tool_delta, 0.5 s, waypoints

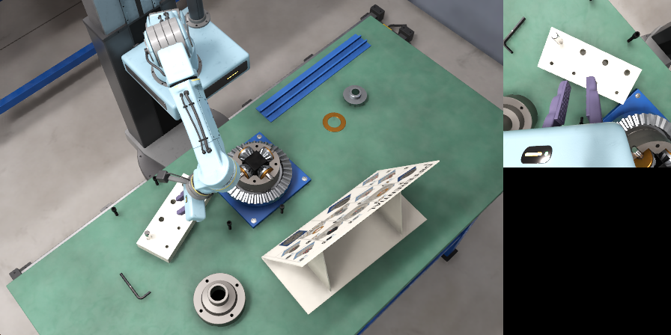R -232 1322 657, -58 82 3, -11 -12 99, 26. Base. Camera 1453, -3 87 49, 100 4 0

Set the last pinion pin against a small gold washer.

R563465554473550538500 B500500500
